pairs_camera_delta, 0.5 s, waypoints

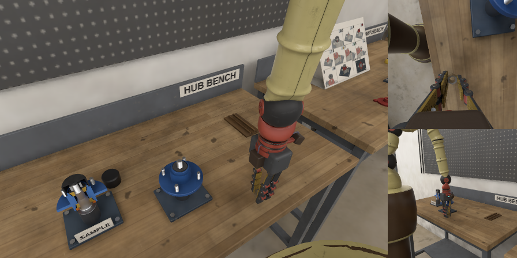R 184 173 645, 2 78 62, -44 -55 71, 23. Base. Camera 595, -2 -79 -62

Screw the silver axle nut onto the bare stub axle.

position x=-87 y=-74 z=-46 rotation rx=-0.8 ry=-25.8 rz=-20.3 grip=-12 | base forward=+0 left=+0 turn_left=+0.0
